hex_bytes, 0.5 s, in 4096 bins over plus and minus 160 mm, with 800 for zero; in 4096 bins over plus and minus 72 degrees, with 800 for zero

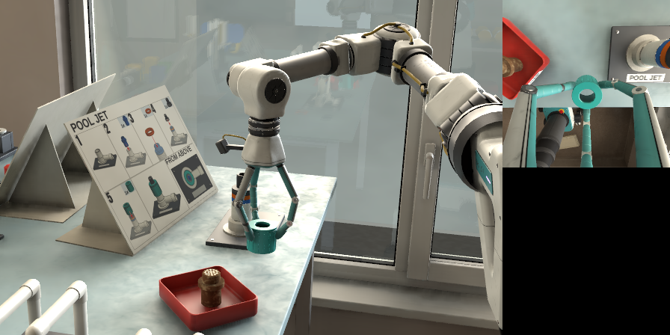R 31 566 1308, 0 100 0, 69 0 72, 49, tips 0 -30 198, 27 17 199, -27 17 199. Base. Camera 638, 1 31 95, 100 -2 0

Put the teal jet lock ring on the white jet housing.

7EC7FB5557FA80A5C8CD8800800800800800800800800800800800800
